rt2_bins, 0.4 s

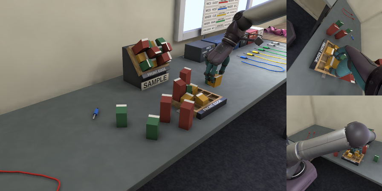R 553 -205 121, 13 -14 -98, 16 98 -12, 33, tips 14 23 124, 23 71 125, 6 71 125, -10 42 56, -22 42 51. Base. Camera 96 614 502, 65 -60 -46, -67 -74 0

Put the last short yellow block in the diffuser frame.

0 128 125 105 127 131 143 206 128 128 128 128 128 128 128 128 128 128 128 128 128 128 128 128 128 128
